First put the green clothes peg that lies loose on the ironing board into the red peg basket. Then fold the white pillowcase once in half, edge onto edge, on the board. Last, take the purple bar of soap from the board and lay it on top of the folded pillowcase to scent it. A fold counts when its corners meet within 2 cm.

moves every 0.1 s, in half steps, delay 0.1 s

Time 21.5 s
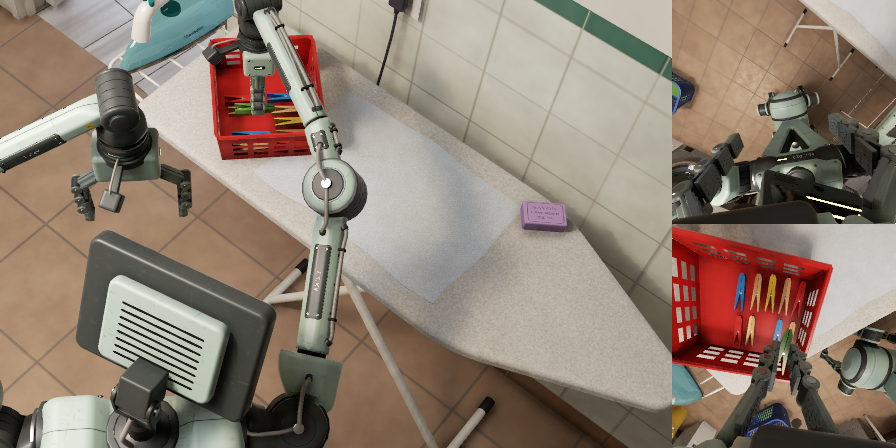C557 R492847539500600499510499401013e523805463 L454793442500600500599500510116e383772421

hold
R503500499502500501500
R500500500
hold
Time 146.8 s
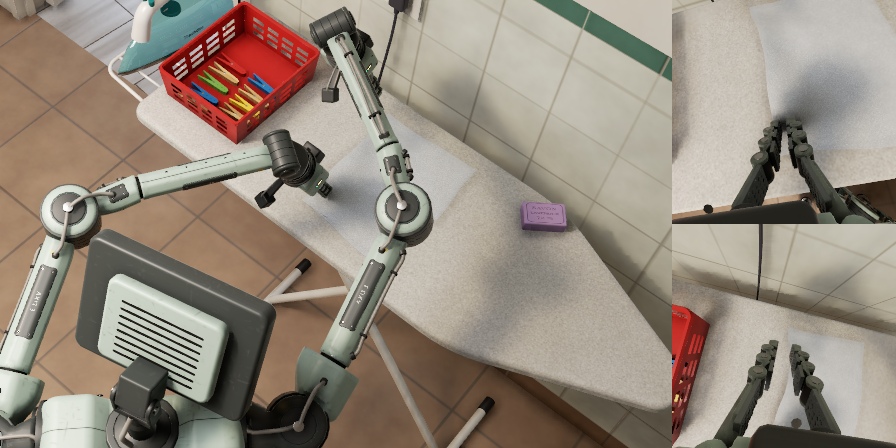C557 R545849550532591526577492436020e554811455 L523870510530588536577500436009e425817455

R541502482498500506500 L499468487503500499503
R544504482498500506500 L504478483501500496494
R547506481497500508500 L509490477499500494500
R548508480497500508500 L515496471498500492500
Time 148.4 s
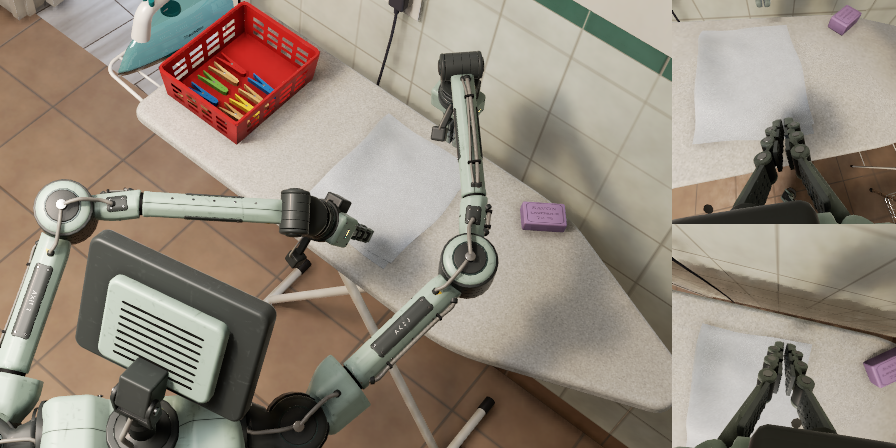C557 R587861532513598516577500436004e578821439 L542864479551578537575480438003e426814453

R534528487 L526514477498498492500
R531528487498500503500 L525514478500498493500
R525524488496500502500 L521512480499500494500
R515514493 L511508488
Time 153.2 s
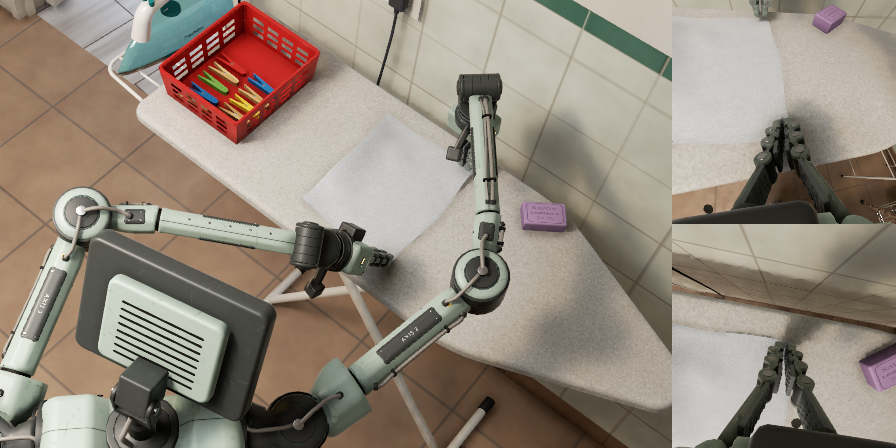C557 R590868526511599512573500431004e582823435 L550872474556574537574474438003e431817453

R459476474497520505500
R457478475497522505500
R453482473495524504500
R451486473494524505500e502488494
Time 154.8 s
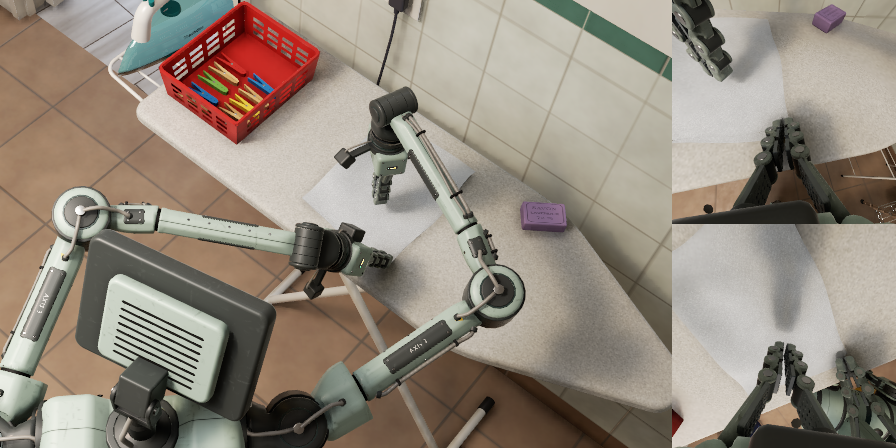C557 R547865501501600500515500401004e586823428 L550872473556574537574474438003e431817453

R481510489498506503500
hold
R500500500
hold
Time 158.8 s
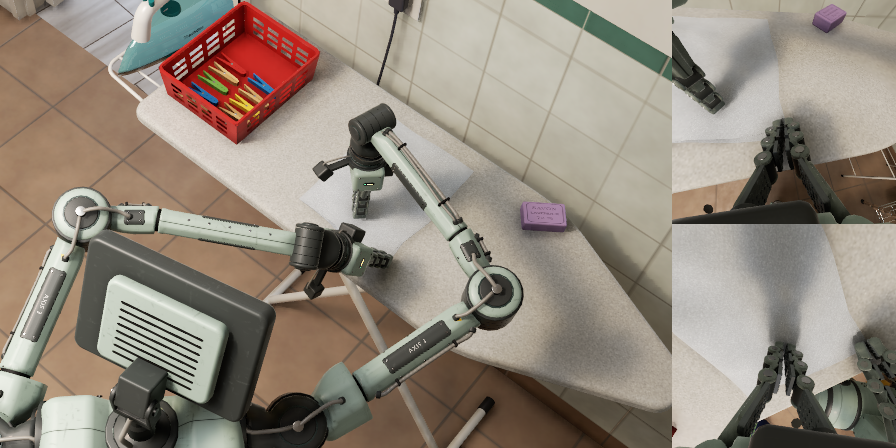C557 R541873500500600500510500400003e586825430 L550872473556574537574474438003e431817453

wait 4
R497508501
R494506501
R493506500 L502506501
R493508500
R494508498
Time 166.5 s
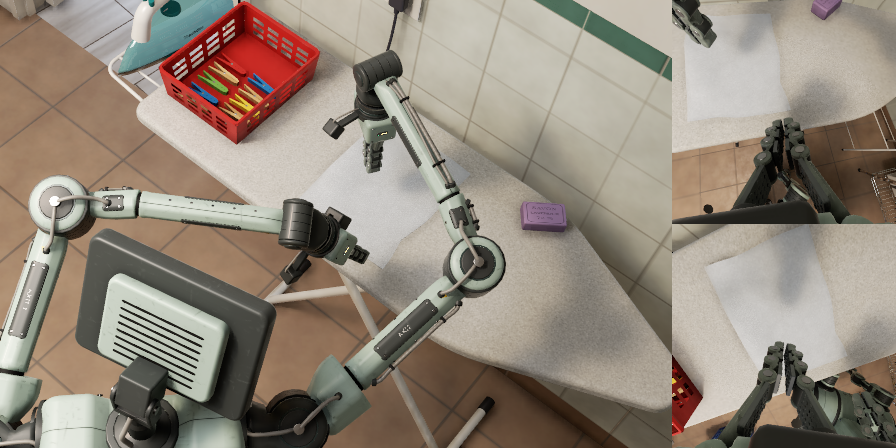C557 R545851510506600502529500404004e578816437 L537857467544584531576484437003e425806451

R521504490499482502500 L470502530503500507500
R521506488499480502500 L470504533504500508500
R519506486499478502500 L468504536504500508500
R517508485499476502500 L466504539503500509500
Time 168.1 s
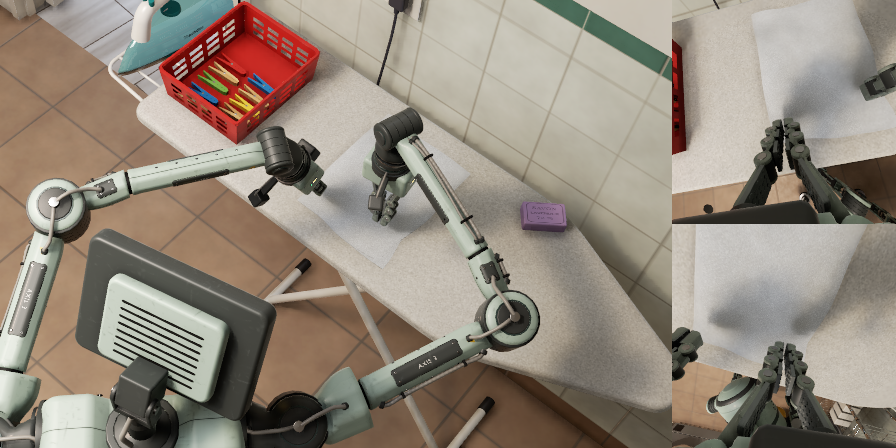C557 R550865490500600500586500449004e592828420 L520866508530588536577500436003e422816455

R494534488500494500500 L500528514
R494536491 L502528508
R495522497e502500494 L502516504
R498506499
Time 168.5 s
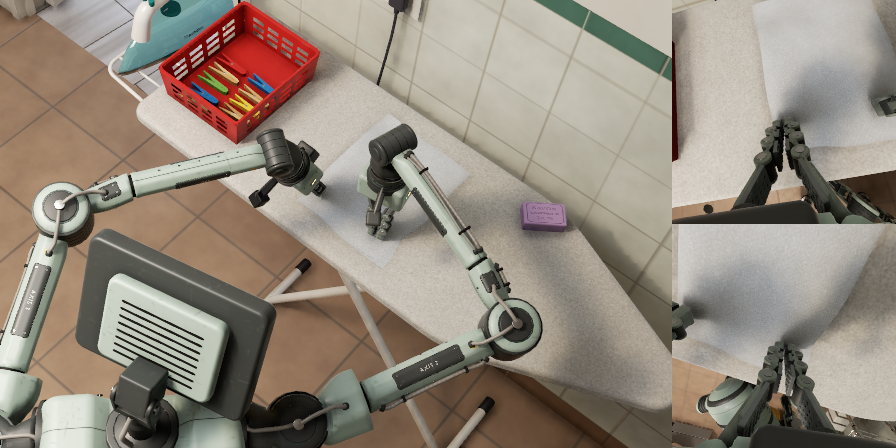C557 R549872488501600500587499451004e593829418 L521871510530588536577500436003e423819456

hold
L500500500
hold
hold
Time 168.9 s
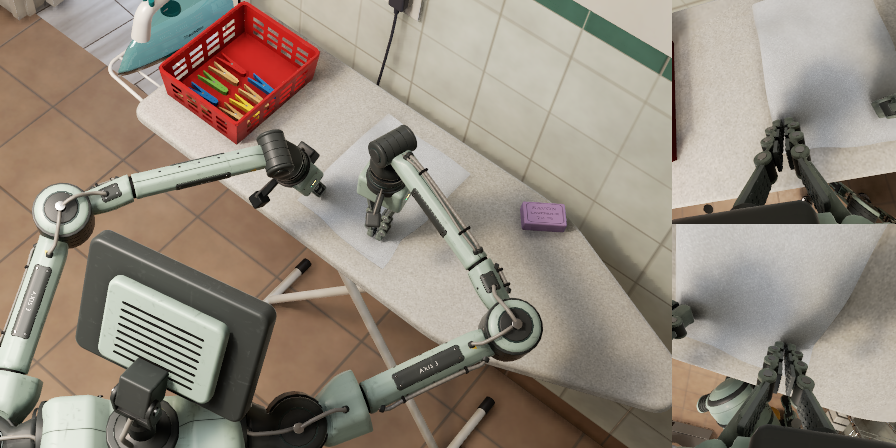C557 R549872488500600500587500451004e593829418 L521872510530588536577500436003e423819456

hold
R500502500 L502502501
R500506500
R500506500 L502504501
R500504500 L502504501
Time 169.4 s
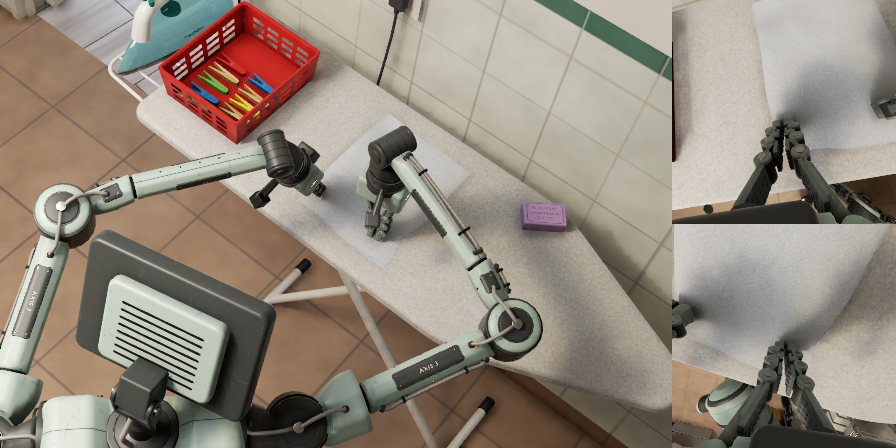C557 R549872488500600500587500451004e593829418 L521872510530588536577500436003e423820456

R500504500 L502504501
R500506500 L502506501
R500506500
hold
hold
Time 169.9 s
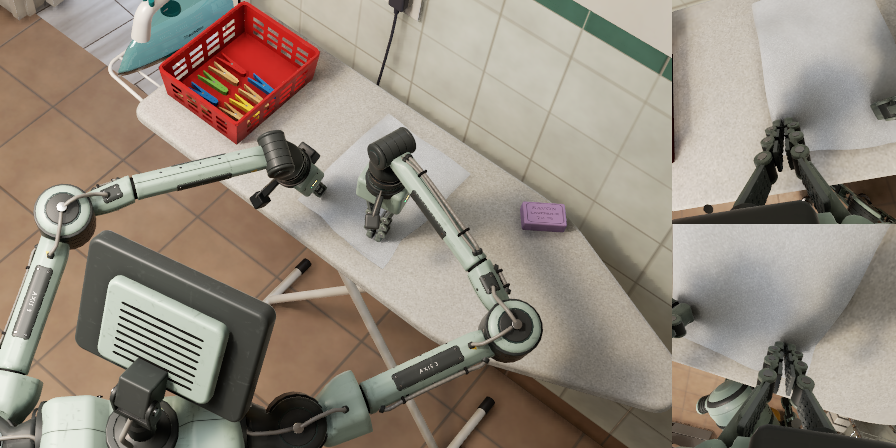C557 R548873488501600500587500451003e593830418 L521872510530588536577500436003e424820456

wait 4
R501506498
R503506495
R505506493
R507506493
R507506493
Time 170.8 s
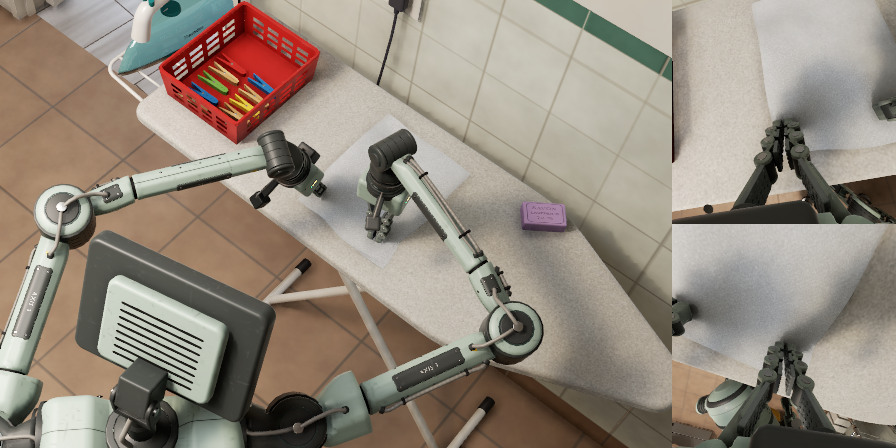C557 R549873488500600501587500451003e593830417 L521872510530588536577500436003e424820456

R507504493
hold
R502506497
hold
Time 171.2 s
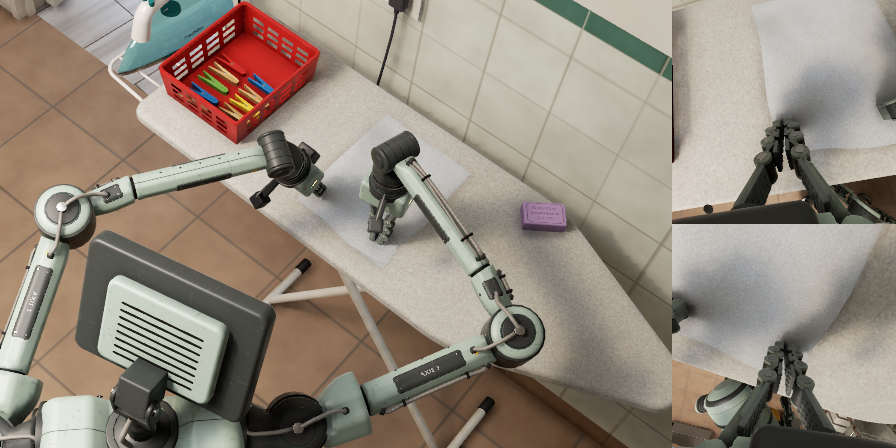C557 R550873487500600501587500451003e594831416 L521872510530588536577500436003e424820456

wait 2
R504506498
R507506497
R509506494
R509506494
R511504495 L502506501
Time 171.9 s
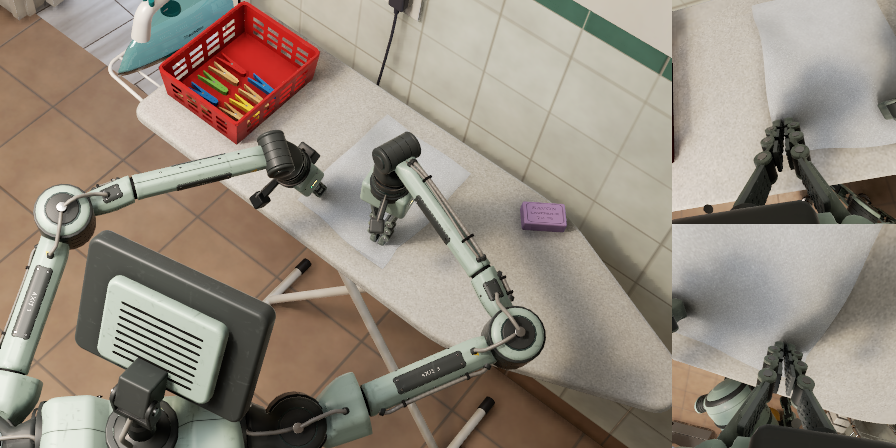C557 R551873486500600501587500451003e594831415 L521872510530588536577500436003e424820456

R511506495
R509506497
hold
hold
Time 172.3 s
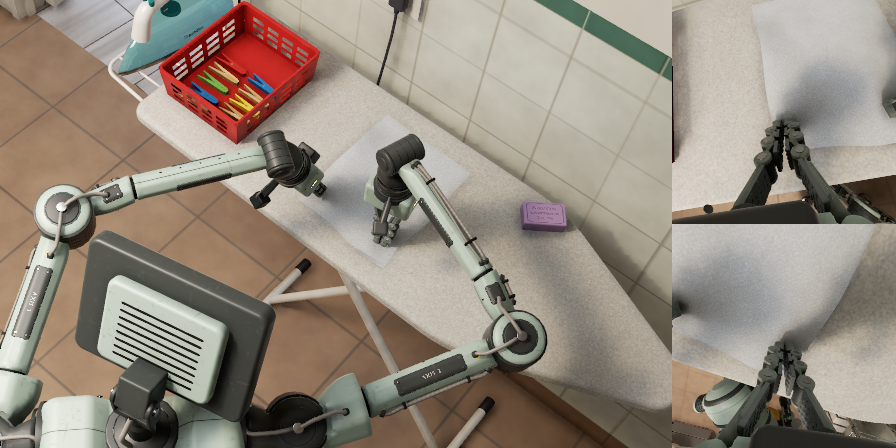C557 R552873486500600500587500451003e595831414 L521872510531588536577500436003e424820456

hold
hold
R503498499
R504490501
R504484505 L501498503
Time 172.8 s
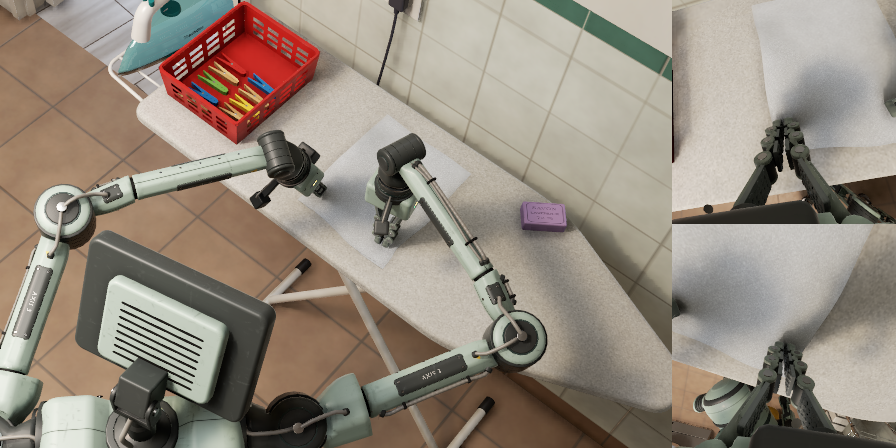C557 R552872485500600500587500451004e595831415 L521872510530588536577500436003e424820456

R505480511501500498500 L500490500
R508476513501502498500 L494480488499500502500
R507472515503504499500 L484472474
R507470515504504498500 L478468465499498502500
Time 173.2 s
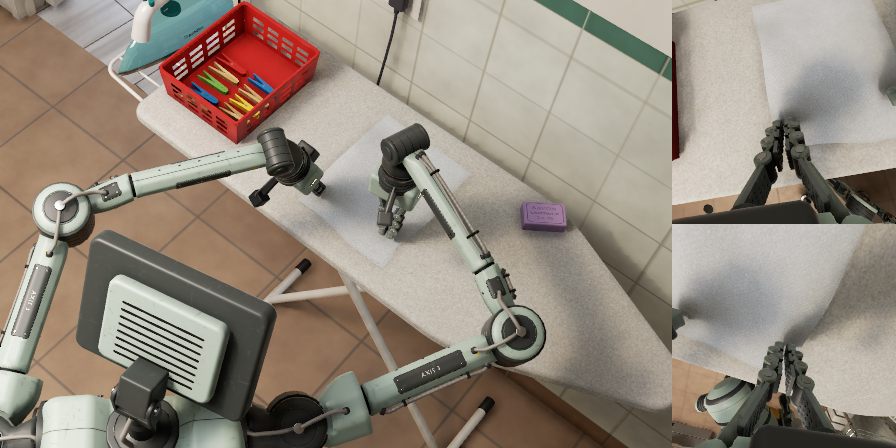C557 R554867488501600501586500450004e594829417 L519868508530589536577500436003e421817456

R509470516 L476468461
R510470517503502499500 L477466460496500502500
R509472516503504499500 L477466460
R508476513502504497500 L479468464498500503500
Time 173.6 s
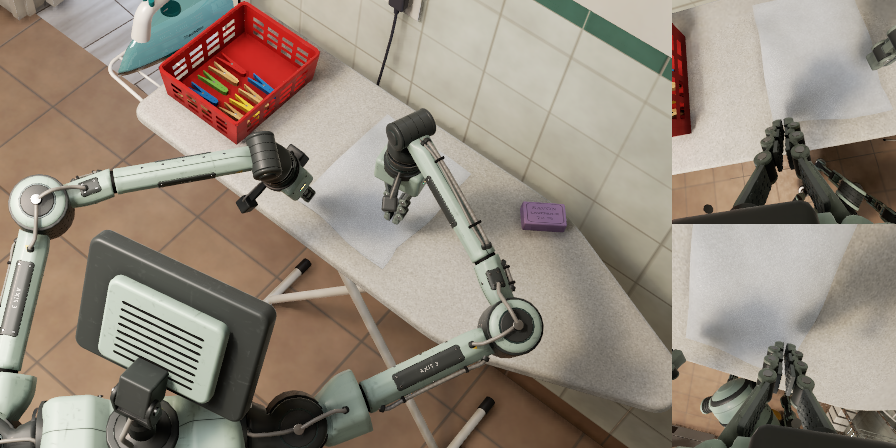C557 R556860492502600503585500448004e592827419 L514861499529589535577500436003e415811455

R505478511e495484507 L483476469498500503500
R503488507 L491486482
hold
hold
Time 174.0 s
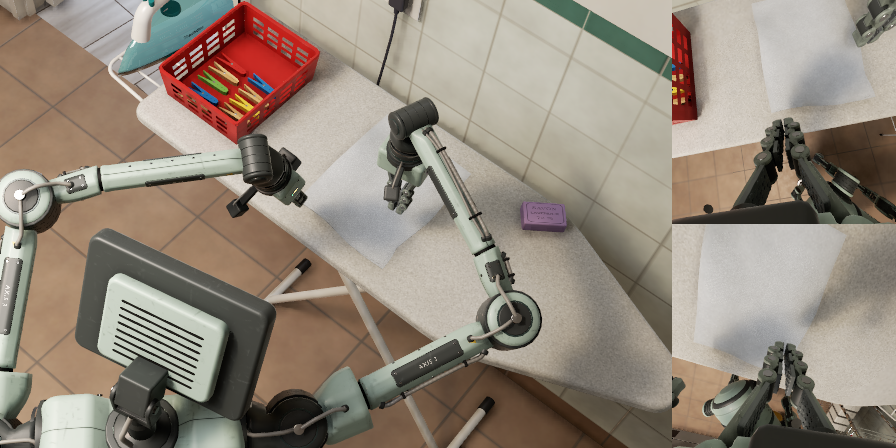C557 R556857493503600504585499447004e591825420 L511857494527590534577501436003e412808454

hold
R491492513503502499536 L487490494497496501540
R482486529506502499500 L473480486496494502540
R476482535506502499500 L465476483496492502540
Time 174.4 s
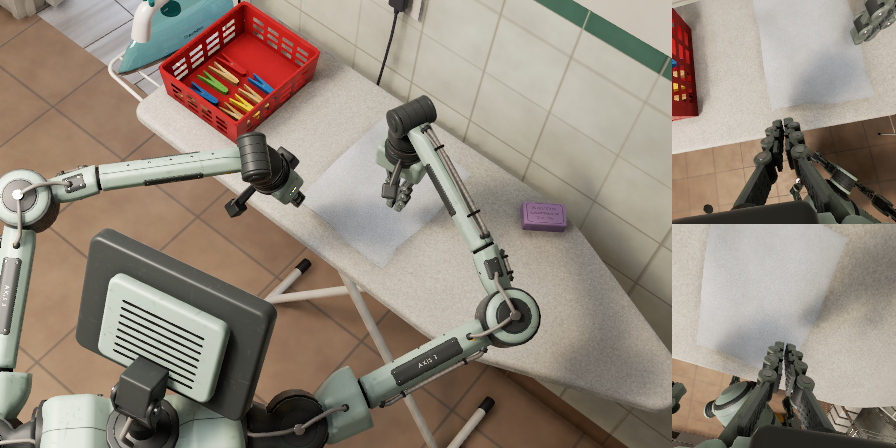C557 R555855496503600505584500446005e590824422 L509855493526591533579500438003e410806453

R475482536504502498500 L465478483496492502540
R474482538507502497500 L462476481495490504540
R472482541507502497500 L460474480495490504540
R470480540507504497500 L457472478495490504540
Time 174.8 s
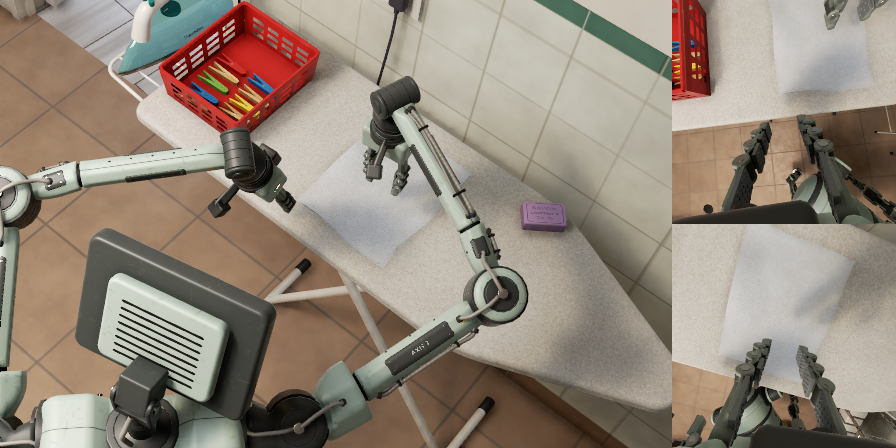C557 R549851505505599509583501445039e585820430 L500849489522592532583500444043e404802452

R468480543507504497500e470476530 L453472477492490504540
R464482545508502498500 L451474476492490504540
R464484545508502498500 L449472475495488504540
R461486546509504497500 L448472474495488504540
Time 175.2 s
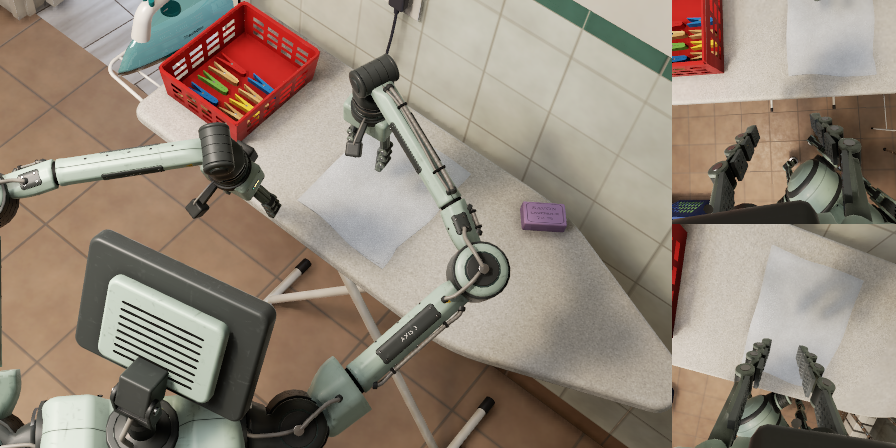C557 R541847515507599514582502443040e578815437 L489843483517594530587500451090e396799449

R460490548509504497500 L446476472492488504500
R459492549507504497500 L446476472492486504500e464480482
R459494549507504497500 L446476472493486503500
R455494547509502497500 L444476471493486503500
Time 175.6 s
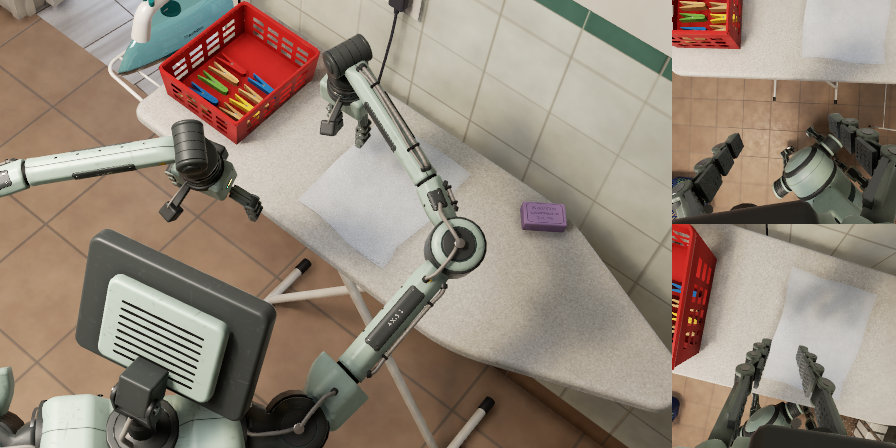C557 R532845526510598519580503440040e568812446 L477837477512596527592499461116e387795445

R454496546509502497500 L443478470493486503500
R453496547508504498500e451486529 L442478472493486503500
R451496546507504497500 L443480473493486503500e458488476
R451496546507502497500 L443480473494486501500
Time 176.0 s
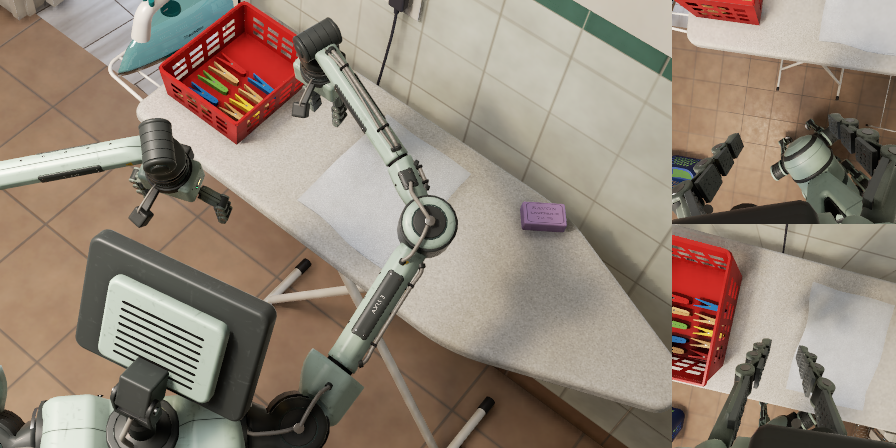C557 R521844536512596523579505439040e557809453 L464833471508597524596499471116e378793440

R453496543508502498500 L445480474494486501500
R456498540508504498500 L447484475493488503500
R458500536507504497500 L448484476495488504500
R460500533507502497500 L451486476496488502500
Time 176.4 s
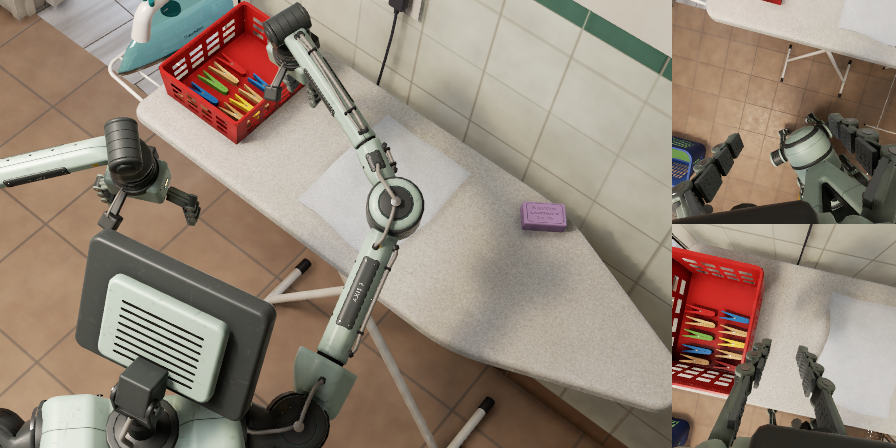C557 R511844545515595527577506437040e545809459 L452829465505598521598499481116e369792435

R462502530506502499500 L453488477496490502500e467496474
R466510528506502499500 L454490478493490503500
R469520524506500499500 L459490479494490501500
R470524523 L460490480496490502500
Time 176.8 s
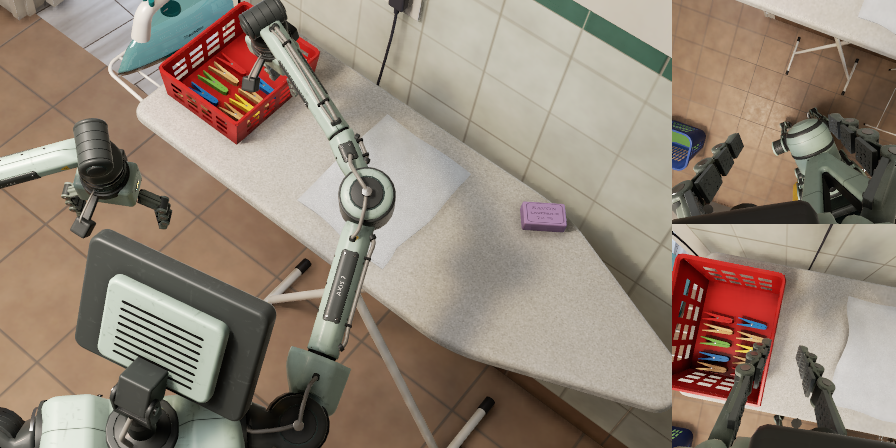C557 R503846552516594530577508436040e536810462 L442826460503598518599499489116e361792430

R475522519504500501500 L465492483496492502500
R485514511 L480496491
L495498497499498502500
R500500500 L501500498
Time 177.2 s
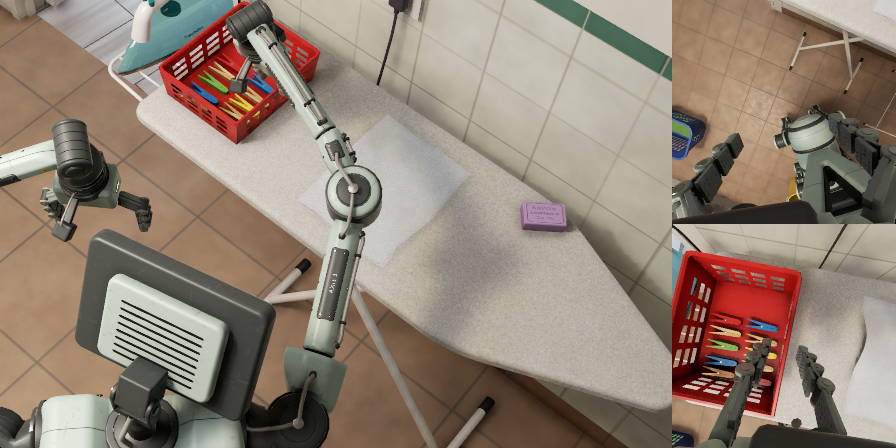C557 R500849555516593532577509436040e533811464 L437825458501599517600500493116e358792427

hold
R500502500
R501510503
R503520507
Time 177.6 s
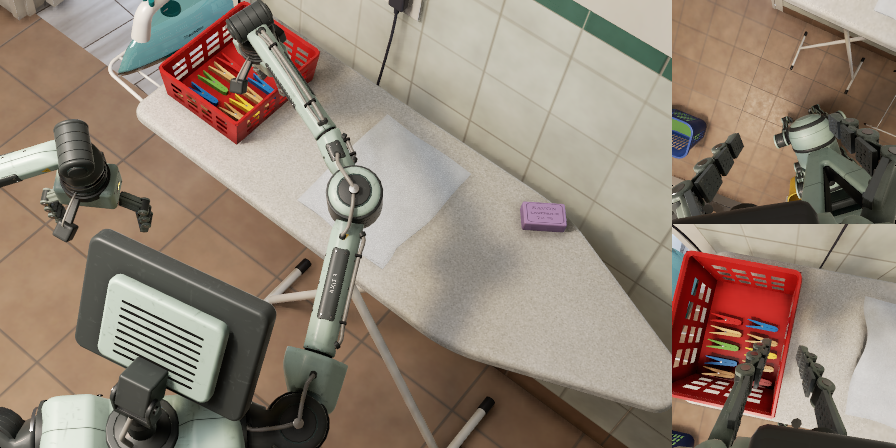C557 R500850555516593532577509436040e533812464 L437825457501599517600500493116e358792428

R506526509
R506530509
R506530509
R505528511
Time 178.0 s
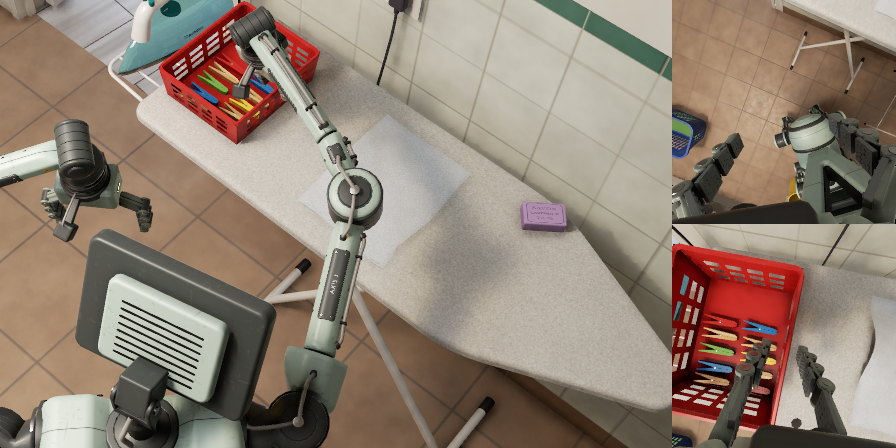C557 R501856557516593532577509436040e534815465 L437825458501599517600500493116e358792428

R506526509e499506502
R504522508
R502510504
hold
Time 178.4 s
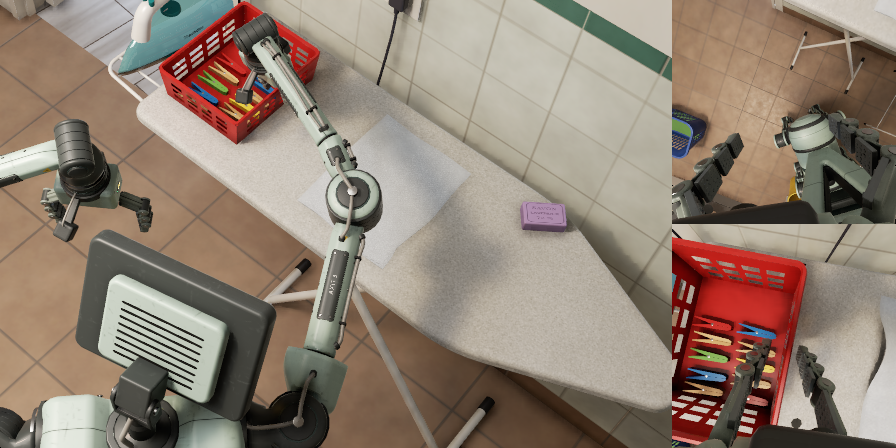C557 R502861558516593532577509436040e533817465 L437825458501599517600500493116e358792428

hold
R500500500500500500460
hold
hold
hold
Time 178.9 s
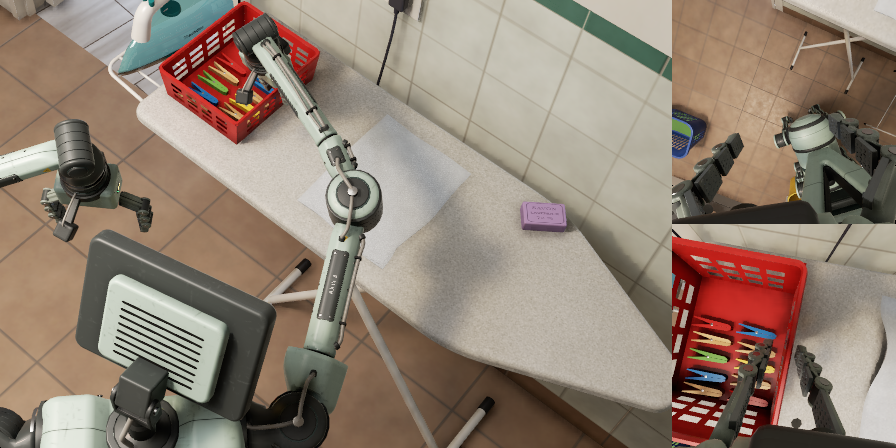C557 R502861558516593532577509436021e534817465 L437825458501599517600500493116e358792428

hold
hold
hold
hold
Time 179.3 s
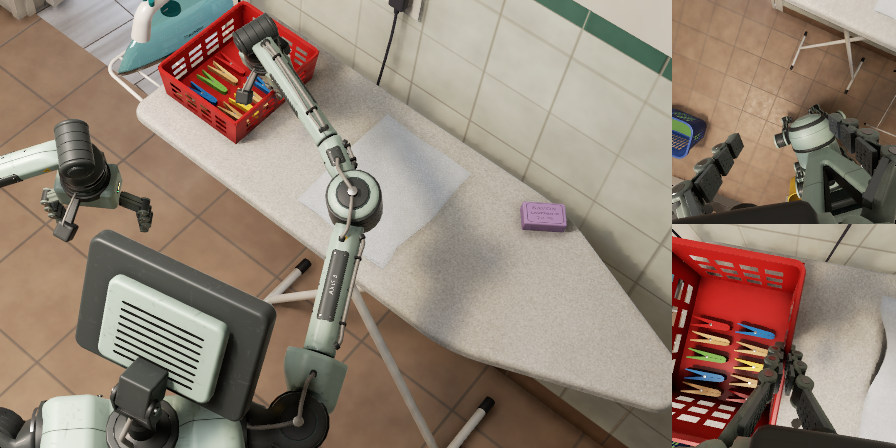C557 R502861558516593532577509436002e534817465 L437825458501599517600500493116e358792428

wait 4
R500496500
R500490500
R499484502
R499482502
R498482499
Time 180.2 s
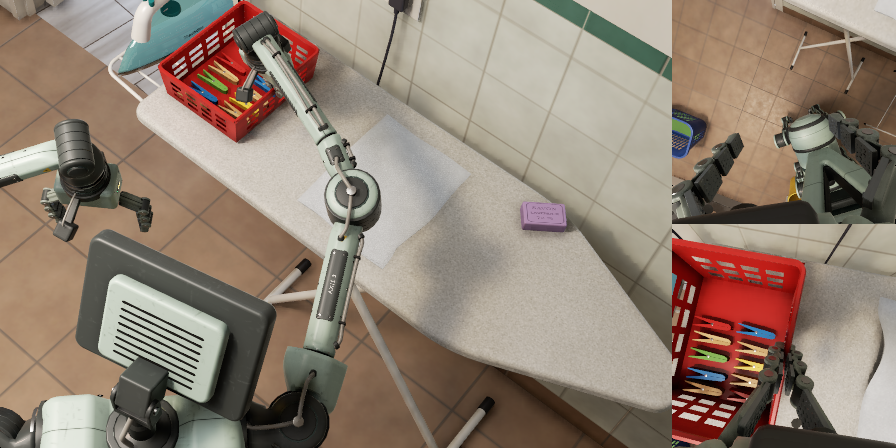C557 R502859558516593532577508436002e532816465 L437825458501599517600500493116e358792428

R500482500
R500488500
R500496500501500503500
hold
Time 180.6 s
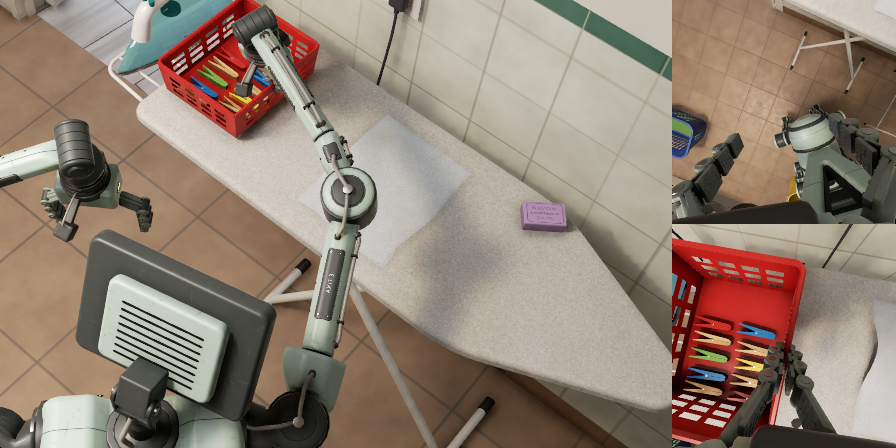C557 R502856558516593532577508436002e531815465 L437825458501599517600500493116e358792428

hold
R503498499502498501500
R504496501502494501500
R509496501502490501500
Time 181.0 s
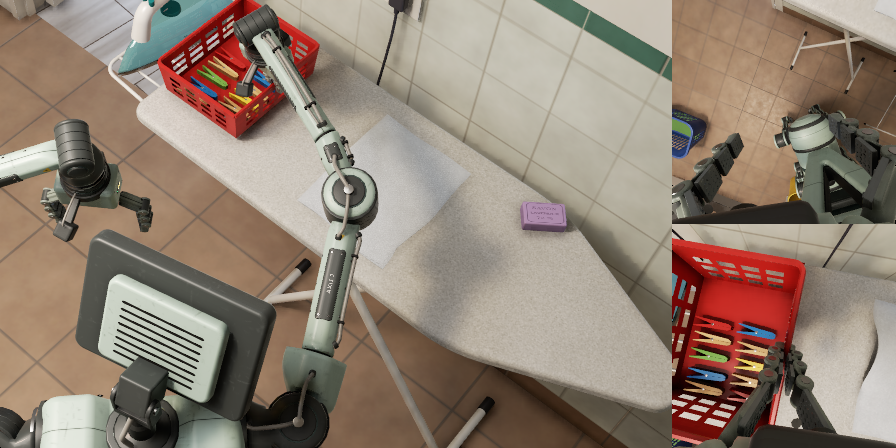C557 R502856558515593532577509437002e533815465 L437825458501599517600500493116e358792428

R513498499502488501500
R519498501502484501500
R523498501501478503500
R523500501499474502500
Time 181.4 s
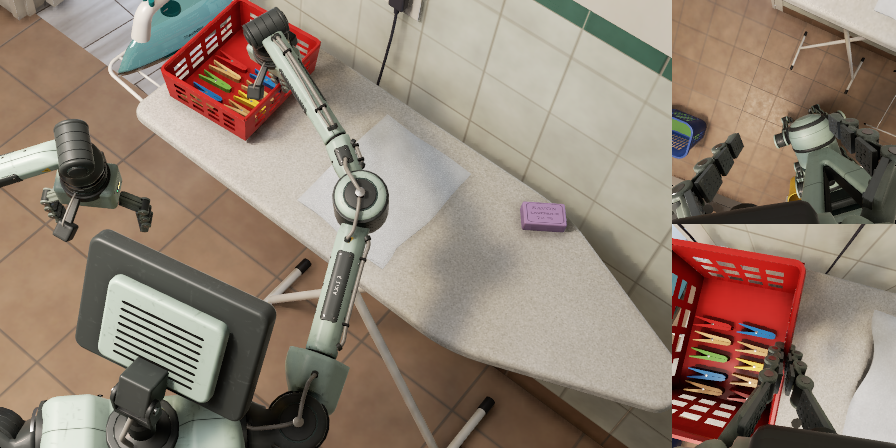C557 R506856559511593534584509447002e538816464 L437825458501599517600500493116e358792428

R526500501500474500500
R528498502502472501500
R527498504502470501500
R525498505502470501500e520502492
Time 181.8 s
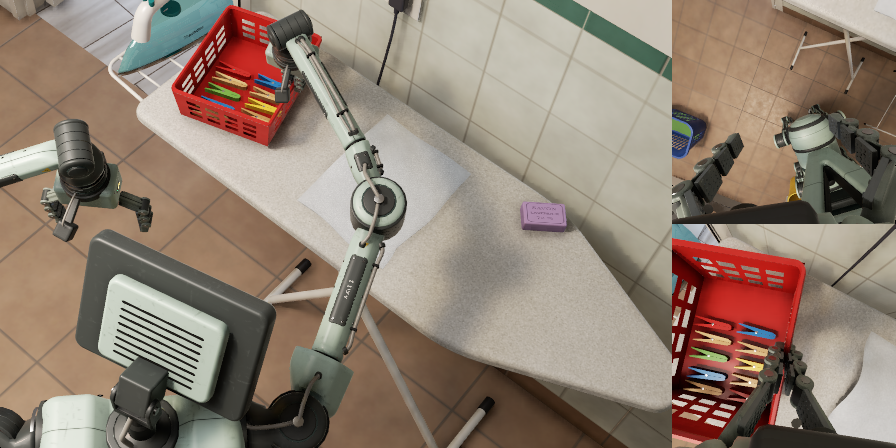C557 R512856559504593536594509467002e545818462 L437825458501599517600500493116e358792428

R524498507502470501500 Le498494496
R523496506502472501500
R519496504500474500500
R517500504500474500500
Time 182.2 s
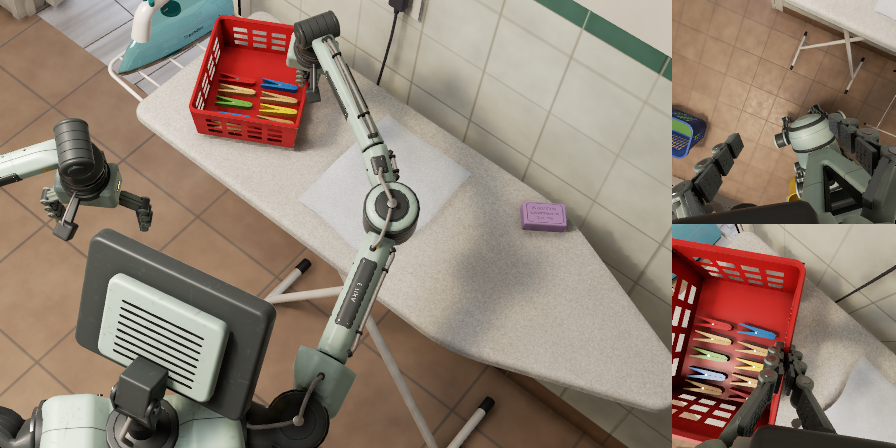C557 R517856560496593536599509489002e548818461 L437825457501599517600500493116e358791427

R511500505502478501500
R509498504501482503500
R509498501499486502500
R504504501500490500500
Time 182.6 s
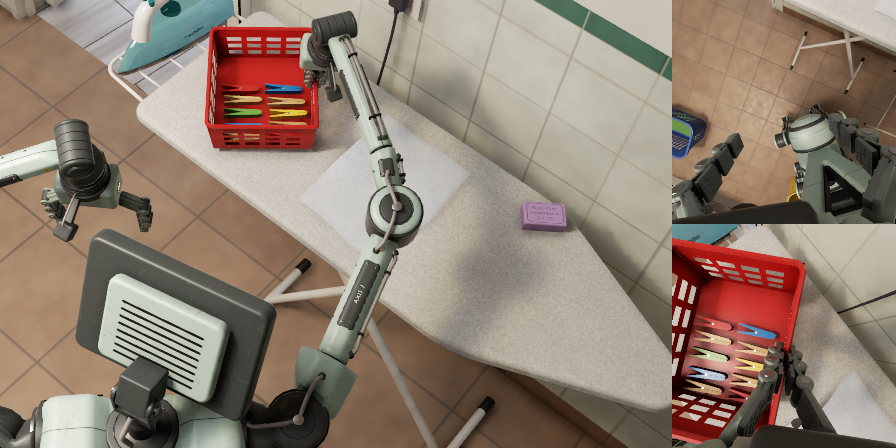C557 R520856561489593534599509506002e549819461 L437825458501599517600500493116e358791427

R502506501500494500500
R500510500
R500512500
R500512500
